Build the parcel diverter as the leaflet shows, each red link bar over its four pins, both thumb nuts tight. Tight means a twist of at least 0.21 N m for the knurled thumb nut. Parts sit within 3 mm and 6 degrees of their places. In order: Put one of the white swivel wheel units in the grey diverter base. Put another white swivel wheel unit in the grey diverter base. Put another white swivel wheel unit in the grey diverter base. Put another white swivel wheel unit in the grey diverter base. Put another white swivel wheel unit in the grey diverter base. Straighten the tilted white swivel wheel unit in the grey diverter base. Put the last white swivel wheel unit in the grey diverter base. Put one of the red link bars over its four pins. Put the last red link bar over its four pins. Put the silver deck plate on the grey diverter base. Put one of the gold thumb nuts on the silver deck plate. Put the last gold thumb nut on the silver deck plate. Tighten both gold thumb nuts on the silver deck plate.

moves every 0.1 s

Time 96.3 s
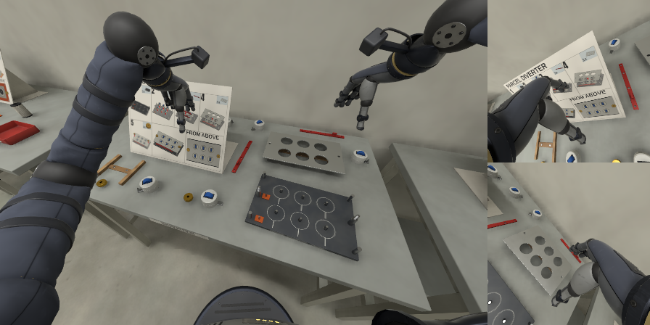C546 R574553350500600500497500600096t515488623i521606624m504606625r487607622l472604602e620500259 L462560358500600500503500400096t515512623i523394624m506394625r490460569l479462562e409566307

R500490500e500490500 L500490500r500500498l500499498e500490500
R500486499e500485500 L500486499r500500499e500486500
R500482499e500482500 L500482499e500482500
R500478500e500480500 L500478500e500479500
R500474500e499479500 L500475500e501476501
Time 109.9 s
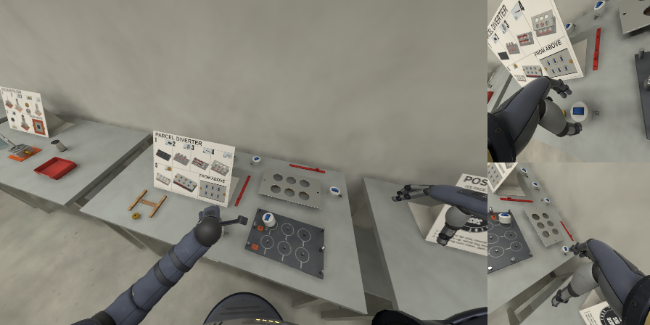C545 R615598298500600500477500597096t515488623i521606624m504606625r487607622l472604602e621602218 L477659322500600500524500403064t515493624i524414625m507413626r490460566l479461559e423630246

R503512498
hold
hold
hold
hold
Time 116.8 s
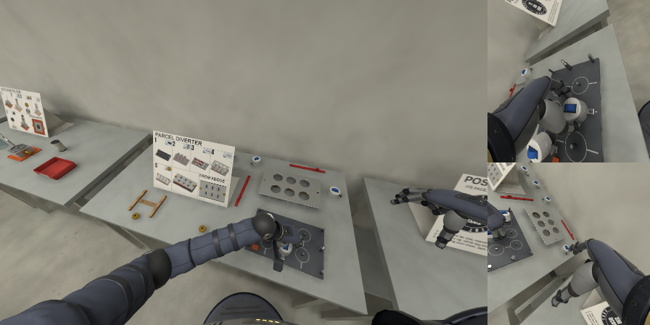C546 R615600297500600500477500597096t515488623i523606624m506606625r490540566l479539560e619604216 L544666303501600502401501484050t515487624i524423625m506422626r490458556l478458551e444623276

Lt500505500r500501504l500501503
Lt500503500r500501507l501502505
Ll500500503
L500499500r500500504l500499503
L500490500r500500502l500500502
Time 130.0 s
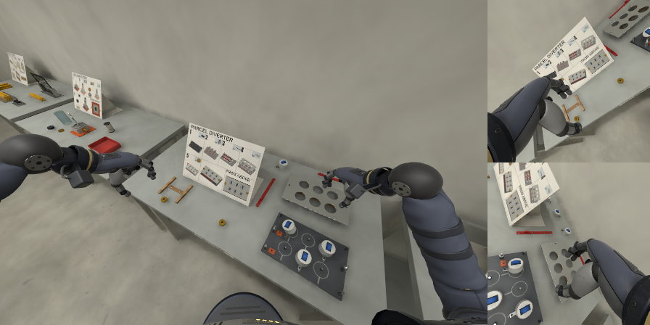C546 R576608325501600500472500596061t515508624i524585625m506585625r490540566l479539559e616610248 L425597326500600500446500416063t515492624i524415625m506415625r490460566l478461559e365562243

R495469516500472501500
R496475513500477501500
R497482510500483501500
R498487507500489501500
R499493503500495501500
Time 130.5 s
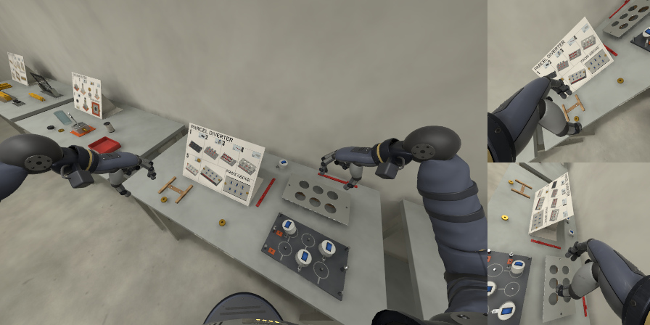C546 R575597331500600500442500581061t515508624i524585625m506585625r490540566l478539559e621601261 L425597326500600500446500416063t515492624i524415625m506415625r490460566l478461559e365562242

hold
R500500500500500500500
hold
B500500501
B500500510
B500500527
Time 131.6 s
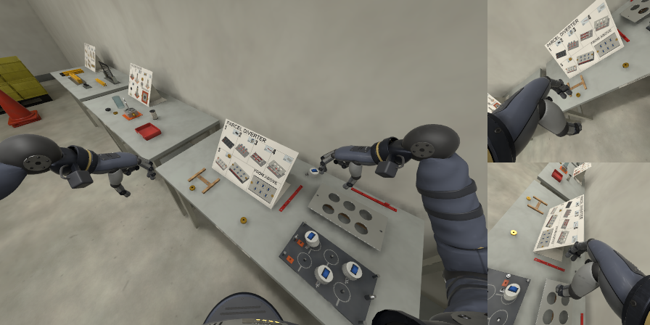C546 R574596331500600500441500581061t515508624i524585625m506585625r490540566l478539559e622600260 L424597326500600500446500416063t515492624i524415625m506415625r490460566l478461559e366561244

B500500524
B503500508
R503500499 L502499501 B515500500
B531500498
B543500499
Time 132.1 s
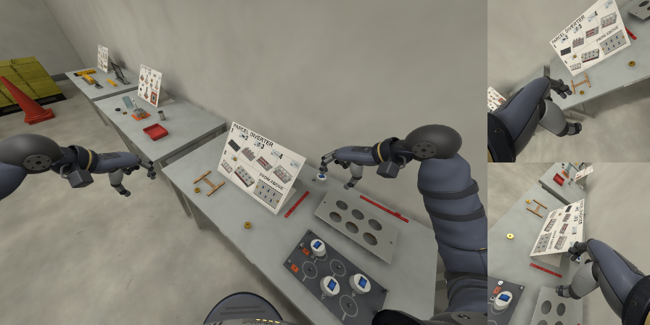C545 R574596332500600501441499581061t515508624i524585625m506585625r490540566l478539559e621600262 L424596327500600501446501416063t515492624i524415625m506415625r490460566l478461559e364562243

B549500500
B548500500
L500500499 B540500500
B526500500
B510500499
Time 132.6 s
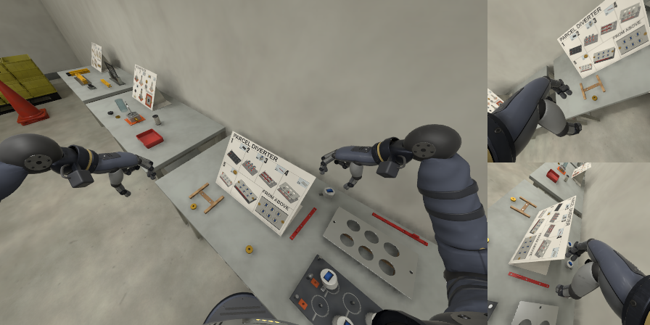C546 R574597330500600499441500581061t515508624i524585625m506585625r490540566l478539559e621600260 L425597326500600499446500416063t515492624i524415625m506415625r490460566l478461559e365562240

B500500496
R500498495 B498500490
B500500484
B500500478
L501501504 B500500472
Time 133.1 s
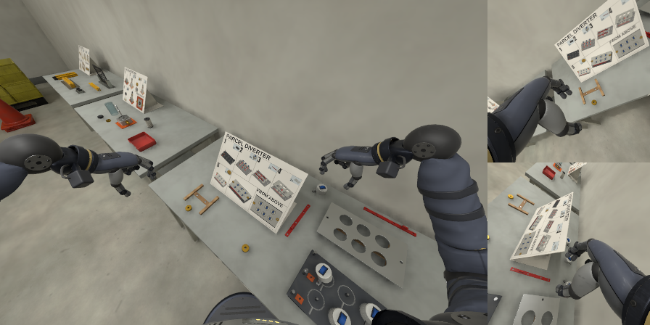C546 R574596331500600500441500581061t515508624i524585625m506585625r490540566l478539559e621600262 L425597326500600500446500416063t515492624i524415625m506415625r490460566l478461559e365562243

B500500467
R501499497 L501499498 B500500462
L501499498 B500500457
B500500451
B500500447
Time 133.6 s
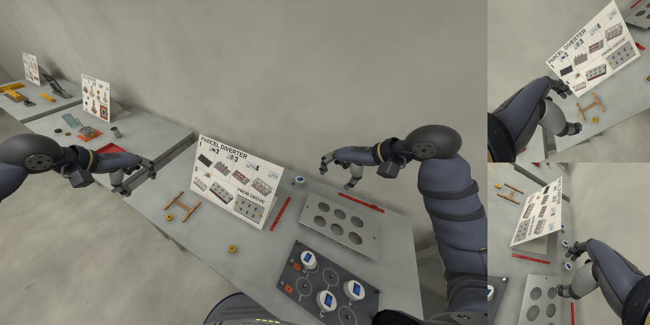C546 R575597331500600500441500581061t515508624i524585625m506585625r490540566l478539559e620600264 L425597326500600500446500416063t515492624i524415625m506415625r490460566l478461559e364562240

R501501501 B500500442
L501500500 B500500438
B500500434
B500500431
B500500428
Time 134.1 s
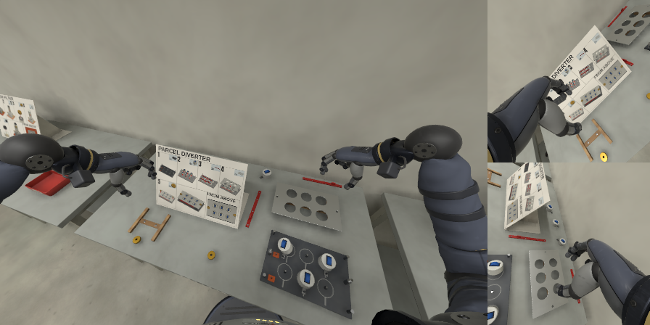C546 R575597331500600500441500581061t515508624i524585625m506585625r490540566l478539559e620600265 L425597326500600500446500416063t515492624i524415625m506415625r490460566l478461559e364563239

B500500425
B500500422
B500500420
R501499499 L501499500 B500500418
B500500417
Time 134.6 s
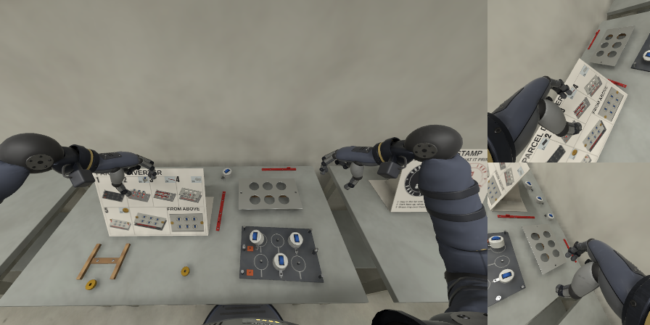C546 R575597331500600500441500581061t515508624i524585625m506585625r490540566l478539559e620600265 L425597326500600500446500416063t515492624i524415625m506415625r490460566l478461559e364563239

B500500416
B500500416
B500500416
B500500416
B500500417
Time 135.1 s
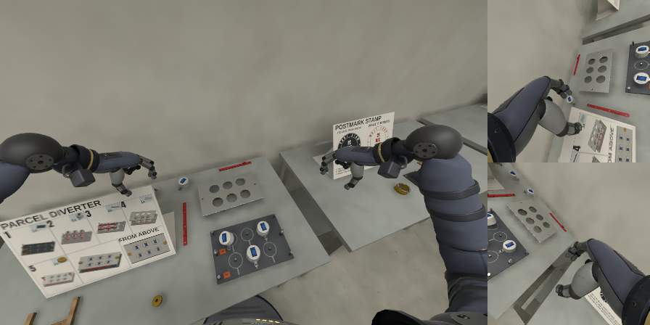C546 R575597331500600500441500581061t515508624i524585625m506585625r490540566l478539559e621600261 L425597326500600500446500416063t515492624i524415625m506415625r490460566l478461559e365563243

B500500418
B500500420
B500500422
B500500425
B500500427
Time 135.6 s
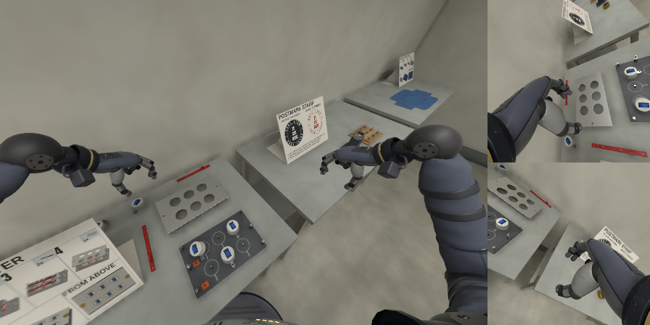C546 R575597331500600500441500581061t515508624i524585625m506585625r490540566l478539559e621600261 L425597326500600500446500416063t515492624i524415625m506415625r490460566l478461559e365563243

B500500431
B500500434
B500500438
R499500500 L499500499 B500500443
B500500448
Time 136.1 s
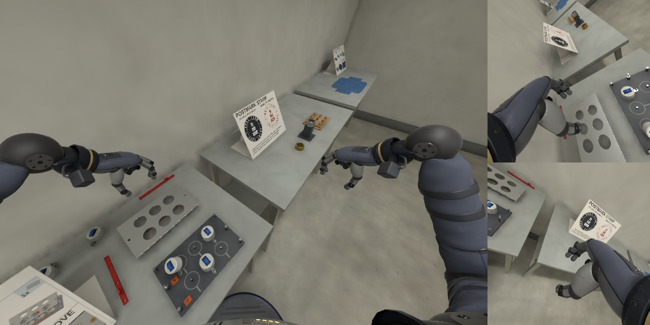C546 R575597331500600500441500581061t515508624i524585625m506585625r490540566l478539559e620600264 L425597326500600500446500416063t515492624i524415625m506415625r490460566l478461559e364563240

B500500452
B500500457
B500500462
B500500467
B500500473
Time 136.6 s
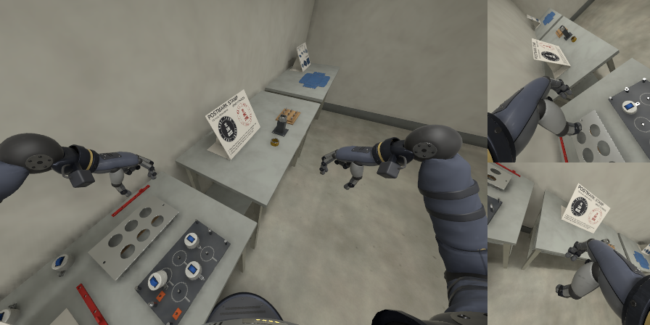C546 R575597331500600500441500581061t515508624i524585625m506585625r490540566l478539559e620600263 L425597326500600500446500416063t515492624i524415625m506415625r490460566l478461559e364563242

R499500500 L499500499 B500500479
B500500485
B500500491
hold
hold
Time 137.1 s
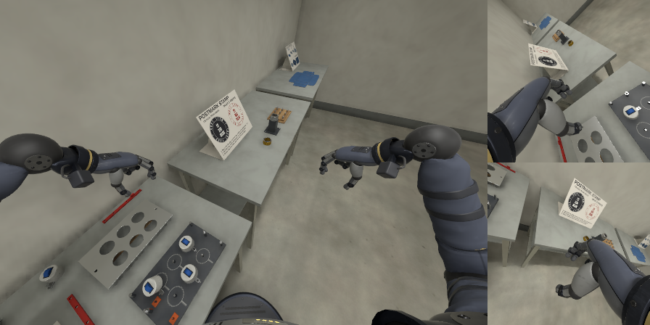C546 R574597331500600500441500581061t515508624i524585625m506585625r490540566l478539559e621600262 L425597326500600500446500416063t515492624i524415625m506415625r490460566l478461559e365562243

hold
L492505496500496500500
L483510492500491500500i500499500
L474515488500486500500
L467519484500482500500m500499500
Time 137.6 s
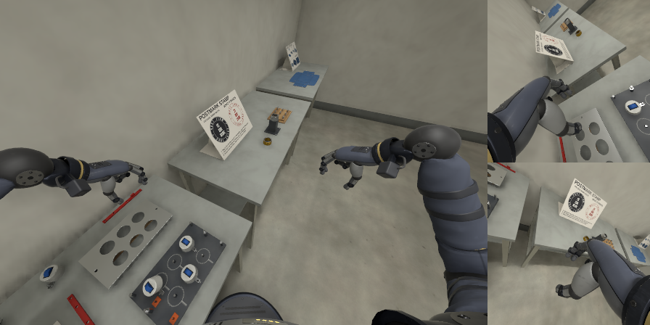C546 R575597331500600500441500581061t515508624i524585625m506585625r490540566l478539559e621600262 L416602322500600500461500408063t515492624i524414625m506415625r490460566l478461559e364547235

L460523481500479500500
L456526479500476500500
L453527479500474500500
R500500500 L452528479500474500500t500501500i500499500
L451529478500474500500
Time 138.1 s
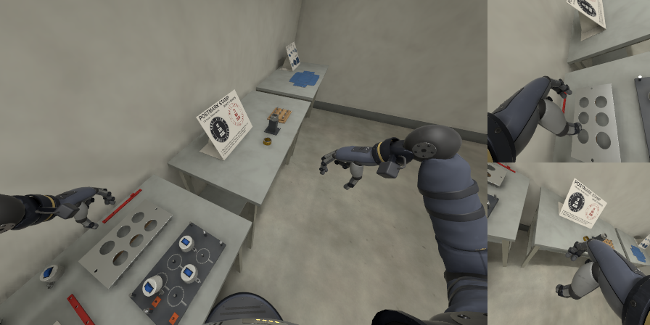C546 R575597331500600500441500581061t515508624i524585625m506585625r490540566l478539559e621600262 L390617311500600500507500400064t515493624i524414625m506414625r490460566l478461559e368526223

L450530478500474500500
L451530478500474501500
L452529479500474501500
L453530479500473501500
L453531479500473500500
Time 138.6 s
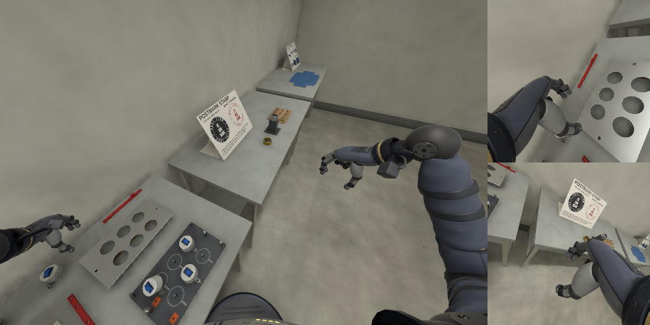C546 R575597331500600500441500581061t515508624i524585625m506585625r490540566l478539559e621600262 L366632300500600500550500413065t515493624i524414625m506414625r490460566l478461559e368532218

L453530479500473500500
L453530479499474501500
L453529479499474501500
L455529480500474501500
L461527483500478501500
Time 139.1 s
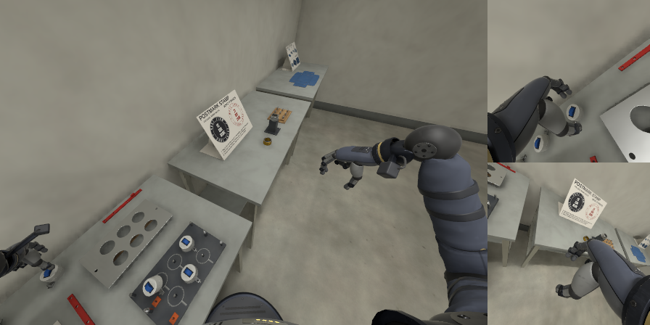C546 R575597331500600500441500581061t515508624i524585625m506585625r490540566l478539559e621600262 L338650288500600500587500452065t515493624i524414625m506414625r490460566l478461559e365541222

L469524486500483500500
L480521490500488500500
L490518495500494501500
L496510498
hold
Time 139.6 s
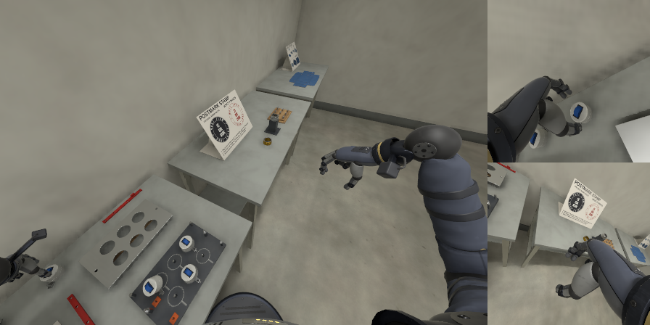C546 R575597331500600500441500581061t515508624i524585625m506585625r490540566l478539559e621600262 L330659284500600500594500465065t515493624i524414625m506414625r490460566l478461559e364547227

hold
hold
L500500500498503502500
L501500500495507504500
L502500501492512505500
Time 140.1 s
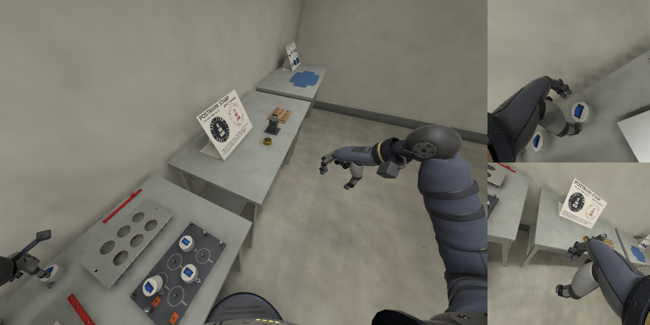C546 R575597331500600500441500581061t515508624i524585625m506585625r490540566l478539559e621600262 L330659284496600495591502458065t515493624i524414625m506414625r490460566l478461559e364547228

L501500501490515507500
L501500500489517508500
L502501500488518507500
L501506500489515506500
L501512501491511504500
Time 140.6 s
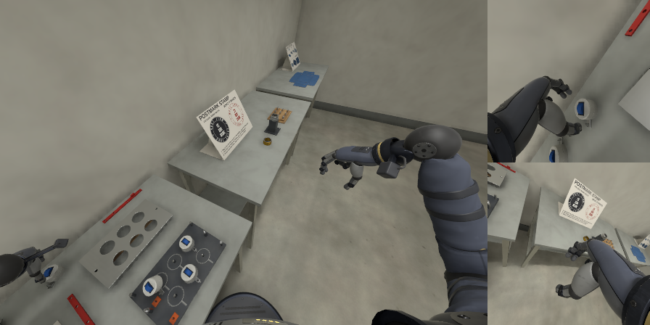C546 R575597331500600500441500581061t515508624i524585625m506585625r490540566l478539559e621600262 L330661283479595479574501433065t515493624i524414625m506414625r490460566l478461559e364549229

L500517500495506502500
L500520500
L500519500
L500515500t500496500i500504500m500504500
L500508499t500495500i500505500m500505500
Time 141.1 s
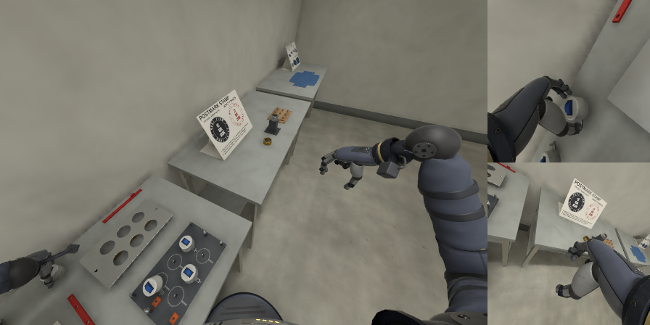C546 R575597331500600500441500581061t515508624i524585625m506585625r490540566l478539559e621600262 L330670283478595477571500430061t515491624i524416625m506416625r490460566l478461559e364556234

Lt500495500i500505500m500505500
Lt500496500i500505500m500505500
Lt500496500i500505500m500505500
Lt500496500i500505500m500505500
Lt500496500i500505500m500505500
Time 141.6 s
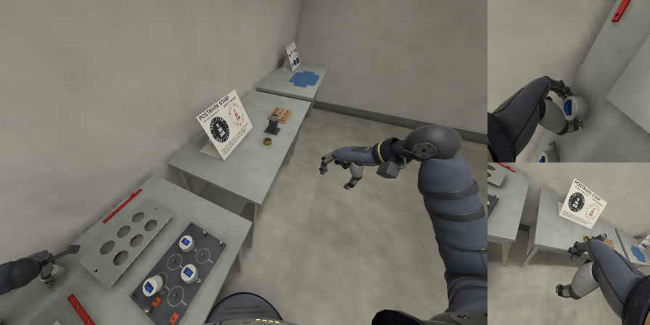C546 R575597331500600500441500581061t515508624i524585625m506585625r490540566l478539559e621600262 L330670283477595477572500430047t515485624i524423625m506424626r490460566l478461559e364556234

Lt500496500i500505500m500505500
Lt500501500i500499500m500506500
Lt501491499i499503500m500503499r500500499
L500498500t501481497i499508499m500507498r500500497l501500497
L500490500t502473494i499512498m500510496
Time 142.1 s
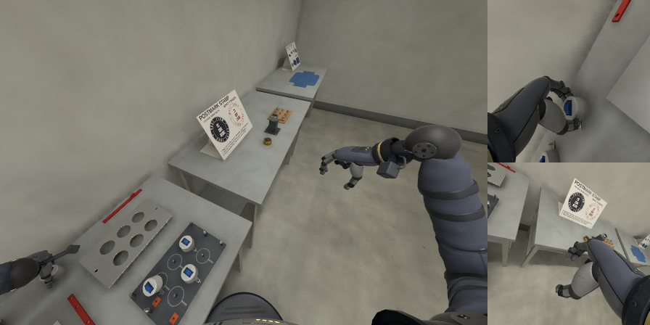C546 R575597331500600500441500581061t515508624i524585625m506585625r490540566l478539559e621600262 L330670283477595477572500430043t515483624i524424626m506426626r490460564l479461558e364556234

L500479500m500511496r500500497
L503468499500499500500t502474494i498515497m500514496r500500497l501499497
L508461498500498500500t501475494
L525466492501494499500r500500497
L543477486501490499500m500513496r500499497l500500498e503486484
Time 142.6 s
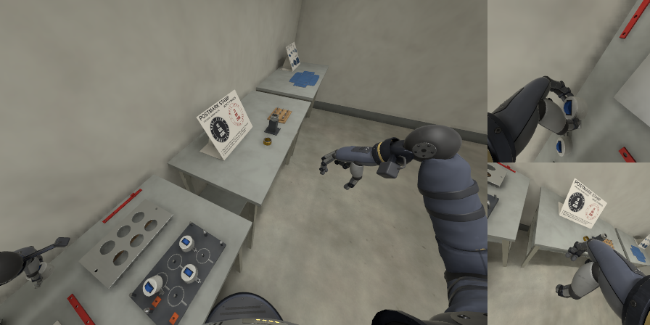C546 R575597331500600500441500581061t515508624i524585625m506585625r490540566l478539559e621600262 L338653281479595476576500435042t515483624i524425626m506426626r490460560l479460554e364544226

L553489483500487499500
L557498482500486499500r500499497l500500498
L558502481500486499500
L559502484500486499500
L560501491500487500500t502474494r499499499l500499499
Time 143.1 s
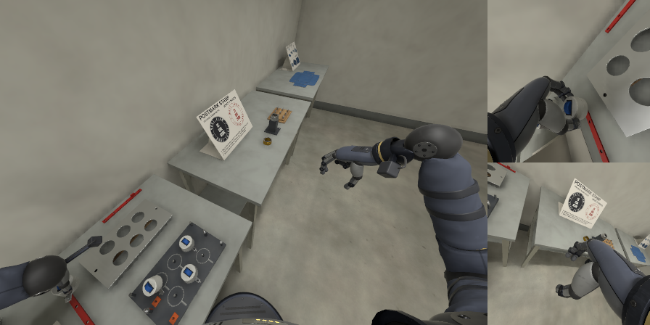C546 R575596331500600500441500581061t515508624i524585625m506585625r490540566l478539559e621600262 L366651272486595473589500454042t515483624i524425626m506426626r490459557l479460552e364546227

L562501499500487500500
L561501510499488499500
L559501519499489499500
L558501522499489500500e513548551
L557500523499490500500e519545553
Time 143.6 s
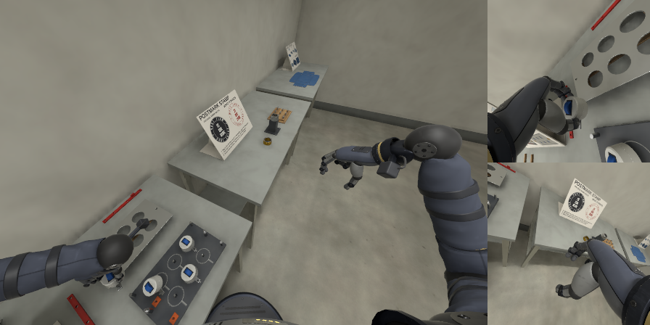C546 R575597331500600500441500581061t515508624i524585625m506585625r490540566l478539559e621600262 L402651279493595471597500477042t515483624i524425626m506426626r490458556l478459551e367569247

L553499522499491500500e524539550
L550500520499491500500e527525554
L549501520499491500500e531510561
L550501521499491500500e537504562
L544509519499492500500e536504550
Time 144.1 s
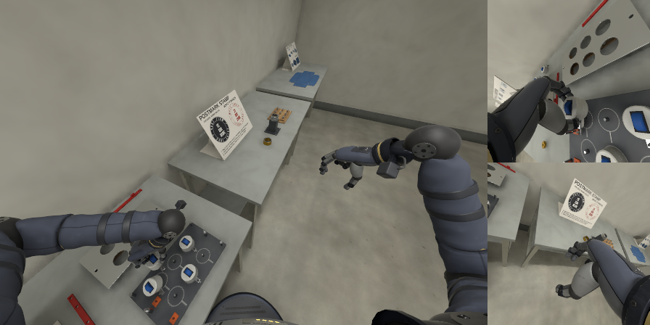C546 R575597331500600500441500581061t515508624i524585625m506585625r490540566l478539559e621600262 L430652290498595469600500494042t515483624i524425626m506426626r490458556l478459551e383581279

L532520514499494500500e531507534
L518523507e520509517
L507520502500499499500e510509505
L501514500e504506500
hold
